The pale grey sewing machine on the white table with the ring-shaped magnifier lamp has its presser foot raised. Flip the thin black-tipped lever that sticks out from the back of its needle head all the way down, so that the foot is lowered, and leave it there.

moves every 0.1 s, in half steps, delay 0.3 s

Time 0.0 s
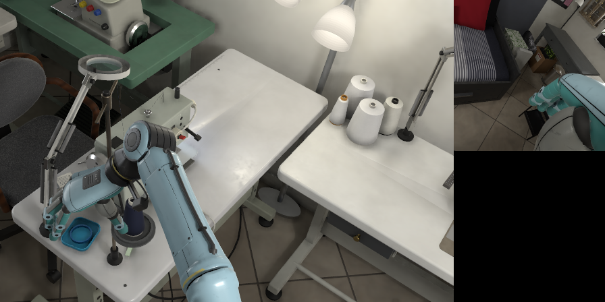C546 R456747422500600500401500483114t518487647i525624648m505625649r485625645l467623622e530707335

hold
Rt508504502i500504499m500501500
Rt544531501i502518492m500511498r500505499l500501500
Rt568567484i504534480m500527495r498514495l497505497
Rt560597460i506540471m500541486r496535482l492512492
Rt513603444i505528476m501543476r495535480l488519484
Rt479574456m501523484r496529479l489520481
Rt476534480i501506493m500512489r498511491l495507492
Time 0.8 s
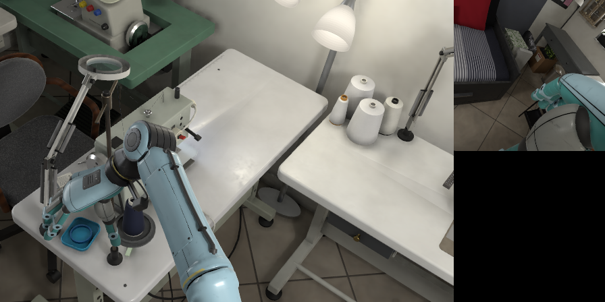C546 R456747422500600500401500483097t576531642i528648636m505645646r484635642l465625621e530707335

Rt487509497i501504496m500504496l498503496
Rt497494509i502494506m500476516r501484512l500496503
Rt490486516i503484513m500406520r504427523l503471518
Rt480480518i503476518m501373475r508383488l514420511
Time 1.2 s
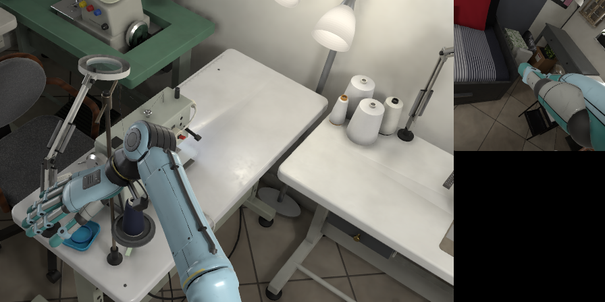C546 R456747422500600500401500483034t572619591i531666622m505677627r479669620l454645604e530707335

Rt472479512i501473516m501404432r507399439l520406469
Rt479487506i500481510m501462434r505450432l513435445
Rt489494502i500489505l508482453
Rt498497501i500496502m500501492l503501480
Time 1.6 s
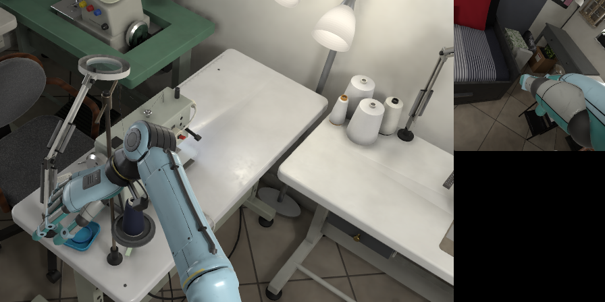C546 R456747422500600500401500483000t555604609i535647637m506562627r485568630l464585624e530707335

Rr500501494
R512502503499502502500l501500497
R528504505499504504500t500499500r500500497
R555508512500510508500r500500499
